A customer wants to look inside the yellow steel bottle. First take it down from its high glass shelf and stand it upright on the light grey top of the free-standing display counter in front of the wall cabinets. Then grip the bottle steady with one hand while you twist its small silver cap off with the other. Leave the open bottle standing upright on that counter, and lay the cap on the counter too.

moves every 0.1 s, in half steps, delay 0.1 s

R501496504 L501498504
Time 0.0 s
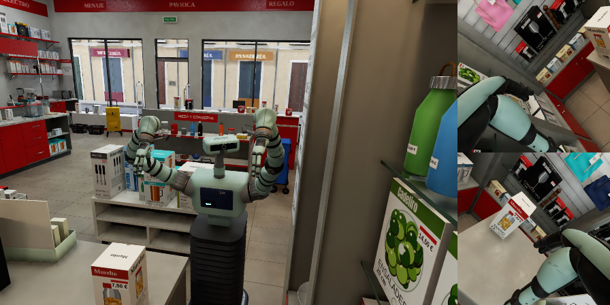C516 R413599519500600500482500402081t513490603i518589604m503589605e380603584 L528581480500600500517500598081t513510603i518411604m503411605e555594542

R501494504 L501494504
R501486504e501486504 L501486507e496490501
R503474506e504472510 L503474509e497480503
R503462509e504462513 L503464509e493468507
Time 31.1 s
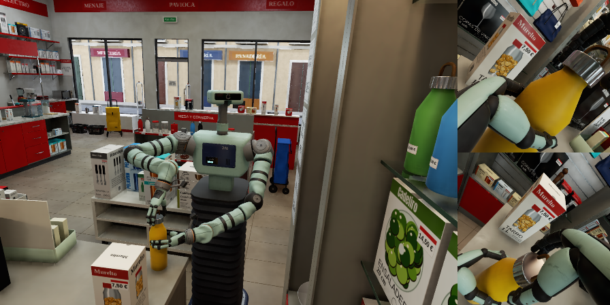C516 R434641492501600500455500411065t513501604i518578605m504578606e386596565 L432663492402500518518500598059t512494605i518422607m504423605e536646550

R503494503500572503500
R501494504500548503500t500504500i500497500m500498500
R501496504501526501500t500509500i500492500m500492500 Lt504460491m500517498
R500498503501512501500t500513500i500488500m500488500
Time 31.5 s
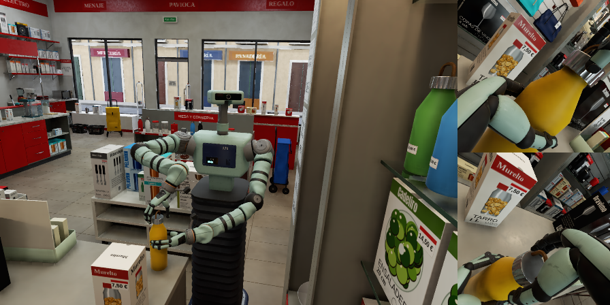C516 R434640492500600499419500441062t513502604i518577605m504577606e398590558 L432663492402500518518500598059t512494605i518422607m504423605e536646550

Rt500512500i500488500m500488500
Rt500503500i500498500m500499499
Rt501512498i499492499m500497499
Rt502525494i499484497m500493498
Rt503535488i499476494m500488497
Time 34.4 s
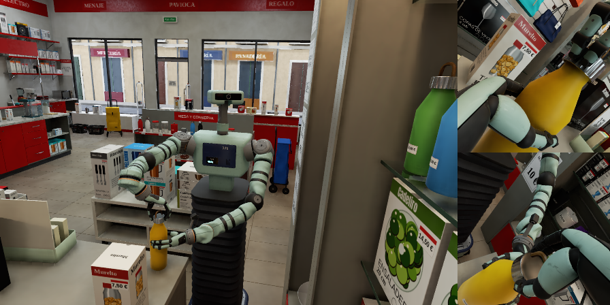C516 R434639492500600499596500528038t513515604i518565605m503565605e405601555 L432663492402500518518500598059t513494605i517422607m504423605e536646550

Rt501516497i499490498m501496499e511506495
Rt501519496i499489498m501495499
Rt501517497i499490498
Rt501519496i499489498
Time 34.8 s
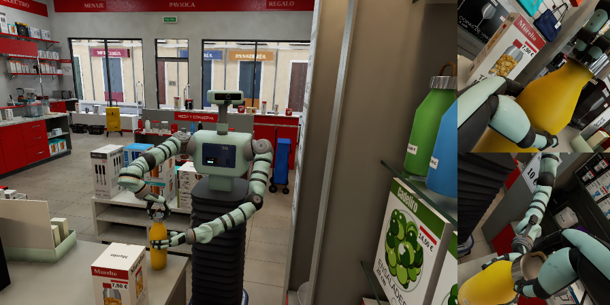C516 R434638492500600500596500528038t513514604i518565605m503565605e405601554 L432663492402500518518500598059t513494605i517422607m504423605e536646550

R503494503t501521495i499487497m500494498
R499482504t502523494i500485497m500493498
R493472507500504500500t502525494i500484497
R477470511500510500500t502526493i499483497m501492498
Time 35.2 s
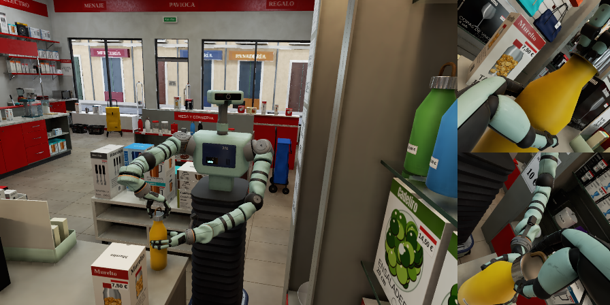C516 R434636492500600500596500528038t512515604i518565605m503565605e405601554 L432663492402500518518500598059t513494605i517422607m504423605e536646550

R459472512500516500500t502526493 Lt502469495i500511501m500513499
R440486516500522500500t502523494i499485497m501493498 Lt501489500i500504501m500504500
R426504519500528500500t502522495i499486497 Lt500501500i500499500m500499500
R422526517500532500500 Lt500501500i500499500m500499500
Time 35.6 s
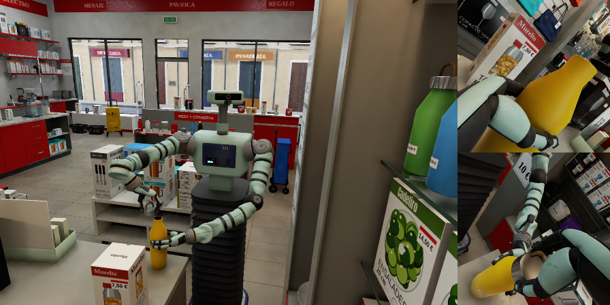C516 R423632494500600500599501514038t513515604i518565605m503565605e396600558 L432663492402500518518500598061t513495605i517420607m504423606e536646550

R426546516501532499500t501520496i499487498m501493499 Lt500501500i500499500m500498500
R435564516501532499500m501494499 Lt500501500i500499500m500497500
R442576515500534500500t502519496i499488498 Lt501505499i500497499m500494500
R452584513499534501500 Lt501514498i500494499m500490500
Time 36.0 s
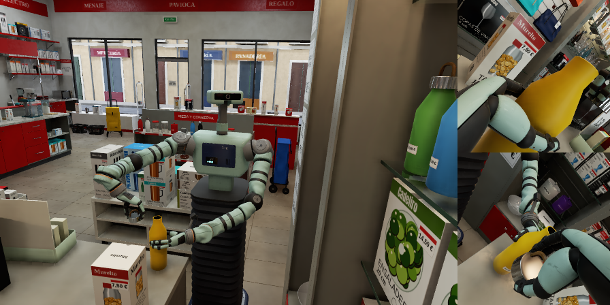C516 R406645497500600500599500488038t512515605i518565606m503566605e385607568 L432663492402500518518500598067t513498605i517418606m504420606e536646550

R460586511499532501500t502521495i499486497m500493498 Lt500514498i500493498
R472590508499532501500t502524494i499484497m500492498e487542529 Lt500509499
R481594507500532500500t502527492i499482496m501491498 Lt500502500
R493594504500530500500 Lt500499500
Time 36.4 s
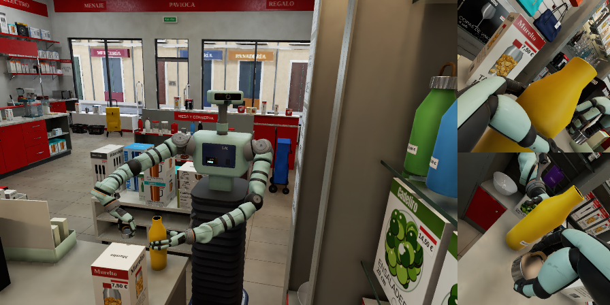C516 R398665499500600500593500464038t513515604i518565605m503565605e380617576 L432663492402500518518500598081t513512603i518411604m504411606e536646550

R501592501499530501500 L504496501
R503582503499524501500 L514496500
R506566503499518501500t502525493 L527496499
R506548503499512501500t502524494i498484497 L538496496
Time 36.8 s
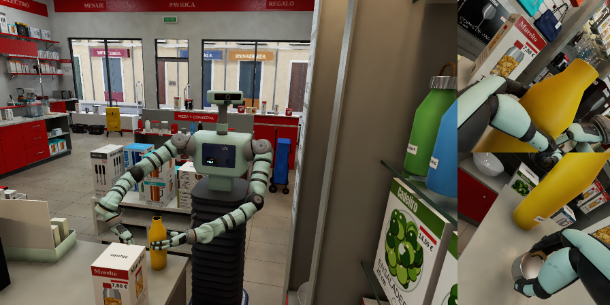C516 R397685499500600500584500446037t513516604i519565605m503566605e381627580 L434663492402500518518500598081t513511603i518411604m504411606e537646550

R506532503t502522494m501492498 L547494494
R503520503500502500500t502519496i498487498m501493499 L554490492
R503512503t501511498i499492499m500496499 L561486491
R504504501499502501500t500504500i500497500m500498500 L565480490
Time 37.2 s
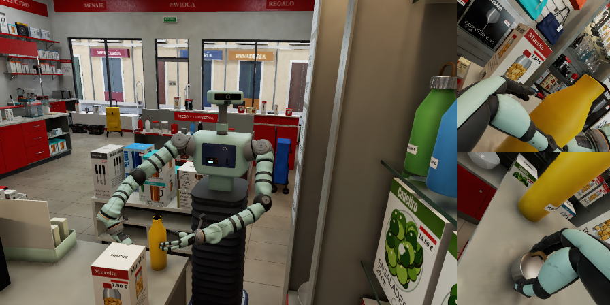C516 R397692499500600500582500442038t513515605i518566606m503566605e384632580 L444662490402501517517500598081t513511603i518411604m504411606e546647549

R504500501499504501500t499500500i501500500m500501500 L565474493
Rt500499500i500501500 L560476493
Rt500499500i500502500m500502500 L547480494
Rt500499500i500503500m500503500 L527486496
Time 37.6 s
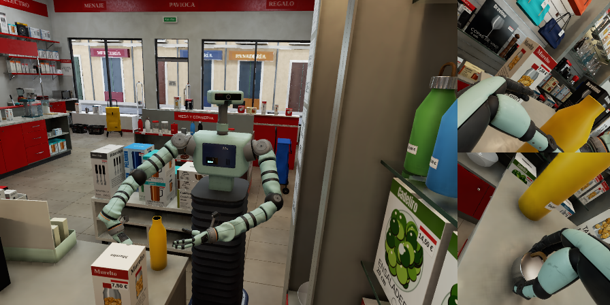C516 R397693499500600500581500441042t512513605i518567606m503567605e384632581 L457657488402501517517500598081t513511603i518411604m504411606e560644547

Rt500494500i500506500m500506500
R500496503t500489500i500510500m500510500
Rt500489500i499510500m500510500
Ri499505500m500506500
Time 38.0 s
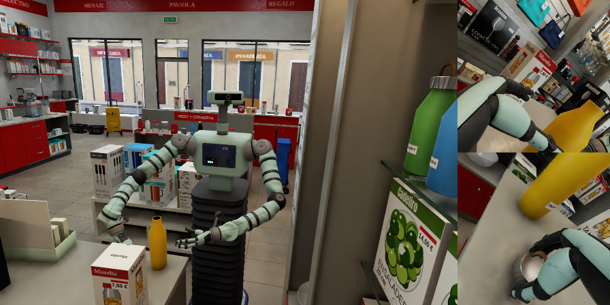C516 R397693499500600500581500441057t512505605i518575606m503575606e384632581 L459657487402500518518500598081t513511603i518411604m504411606e563643547

Rm500502500 L503496503
R503494503
R501492501
R501482501
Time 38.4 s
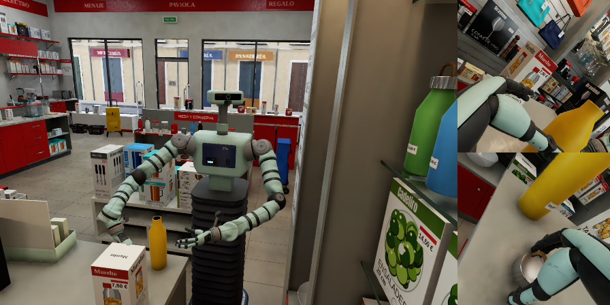C516 R397693499500600500581500441066t512500605i517578606m503579606e384632581 L459656488402500518518500598081t513511603i518411604m504411606e563643547

R501468501
R500450503
R499432504
R494422506
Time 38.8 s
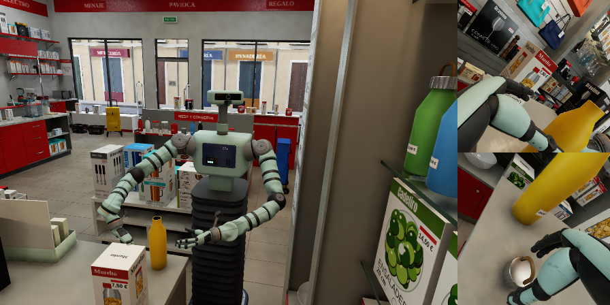C516 R397685499500600500581500441066t512500605i517578606m503579606e381630582 L459656487402500518518500598081t513511603i518411604m504411606e563643547

R490414504
R490418504
R490428504e483460500
R493448504
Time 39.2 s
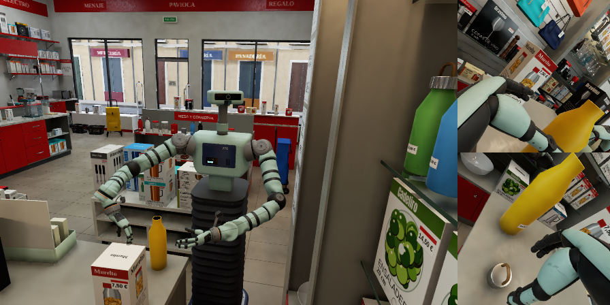C516 R395669499499600500581500441066t512500605i517578606m503579606e375622584 L459656488402500518518500598081t513511603i518411604m504411606e563643547

R499474501
L503498503
hold
hold
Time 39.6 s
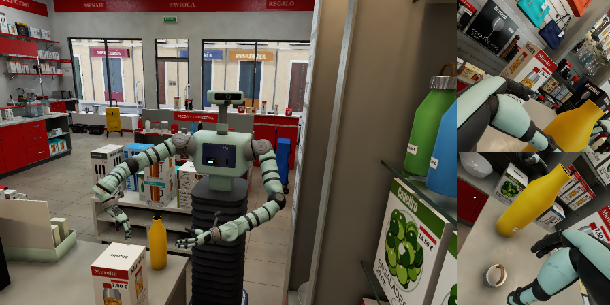C516 R393663499500600500581500441066t512500605i517578606m503579606e374618584 L459657488402500518518500598081t513511603i518411604m504411606e563643547

hold
hold
hold
R501496501
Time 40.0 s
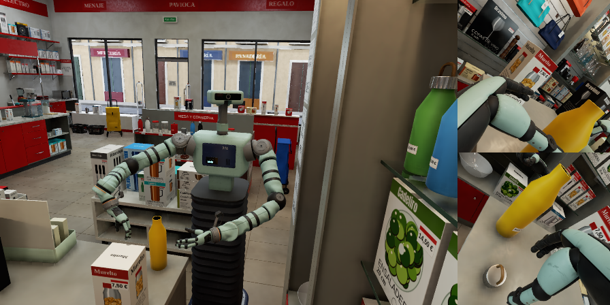C516 R394663499500600500581500441066t512500605i517578606m503579606e374618584 L459657488402500518518500598081t513511603i518411604m504411606e563643547

hold
hold
hold
hold
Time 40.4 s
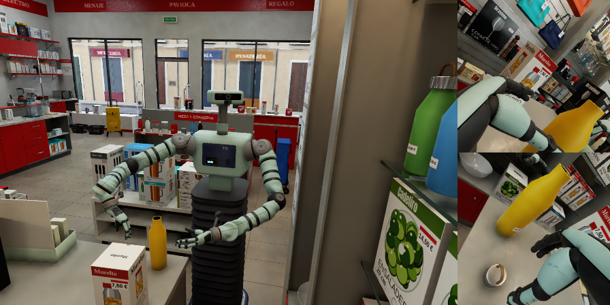C516 R393663499500600500581500441066t512500605i517578606m503579606e374618584 L459657488402500518518500598081t513511603i518411604m504411606e563643547

done
